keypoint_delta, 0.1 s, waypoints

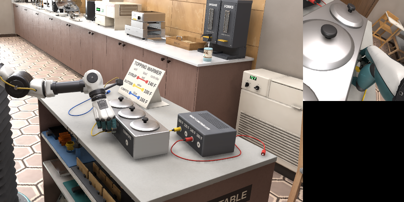R -132 572 1243, 15 99 6, 39 0 -92, 1, tips 16 35 106, 19 57 108, 7 45 63, -10 43 56, -22 42 51. Base. Camera 600, 2 33 94, 100 -5 0

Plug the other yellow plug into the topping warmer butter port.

R498500500497501506503501493t500494500i500506499m500500501r500500500l500500500 B500499500
